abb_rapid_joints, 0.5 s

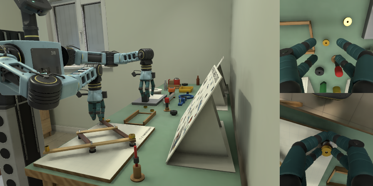R joints 66 20 -81 114 -111 99 172, 342 0 37, 0 0 -100, -15 99 0, 0, tips 19 -3 130, 19 7 131, -19 16 130, -19 -16 130. L joints 78 47 -75 85 -99 96 114, 536 261 91, -1 0 -100, 21 98 0, 36, tips 19 26 131, 19 -26 131, -19 -26 131, -19 26 131. Torso joints 630. Base. Camera 743 -838 326, -22 96 -20, 98 21 -5
T_ROB_R: MoveAbsJ [65.9,19.9,-81.4,113.7,-110.8,98.8,171.8], vmax, fine, tool0;
T_ROB_R: g_MoveTo 0.0;
T_ROB_R: Set_thumb [18.6,-3.0,130.0];
T_ROB_R: Set_index [18.6,6.7,130.7];
T_ROB_R: Set_middle [-18.6,16.0,130.1];
T_ROB_R: Set_ring [-18.6,-15.9,130.1];
T_ROB_L: MoveAbsJ [77.5,46.9,-74.5,84.9,-99.0,95.6,114.2], vmax, fine, tool0;
T_ROB_L: g_MoveTo 35.7;
T_ROB_L: Set_thumb [18.6,26.0,131.3];
T_ROB_L: Set_index [18.6,-25.9,131.1];
T_ROB_L: Set_middle [-18.6,-25.6,130.8];
T_ROB_L: Set_ring [-18.6,25.7,130.9];
Set_torso [630.3];
Set_base [0.0,0.0,0.0];

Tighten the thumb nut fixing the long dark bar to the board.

T_ROB_R: MoveAbsJ [65.8,19.9,-81.3,113.6,-110.9,98.9,172.6], vmax, fine, tool0;
T_ROB_R: g_MoveTo 29.1;
T_ROB_R: Set_thumb [18.6,-24.2,131.0];
T_ROB_R: Set_index [18.6,26.3,131.3];
T_ROB_R: Set_middle [-18.6,26.3,131.2];
T_ROB_R: Set_ring [-18.6,-26.0,131.2];
T_ROB_L: MoveAbsJ [77.5,46.9,-74.5,84.9,-99.0,95.6,114.1], vmax, fine, tool0;
T_ROB_L: Set_thumb [18.6,25.9,131.3];
T_ROB_L: Set_index [18.6,-25.3,130.9];
T_ROB_L: Set_middle [-18.6,-25.4,130.9];
T_ROB_L: Set_ring [-18.6,26.4,131.6];
Set_base [-0.1,0.0,0.0];
